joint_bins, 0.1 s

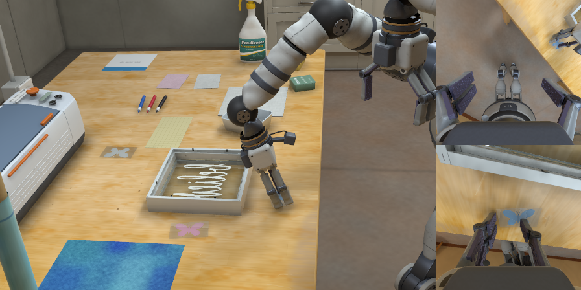R joints 149 -1 -18 90 29 -61 3, 408 -253 23, -25 23 -94, -58 -81 -5, 47. L joints 154 10 89 82 131 101 -105, 343 -1 307, 0 0 -100, 0 -100 0, 120. Torso joints 382. Camera 1111 598 773, -47 -74 -48, -82 57 -8

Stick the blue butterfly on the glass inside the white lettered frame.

128 128 128 128 128 128 128 97 128 128 128 128 128 128 128 255 128
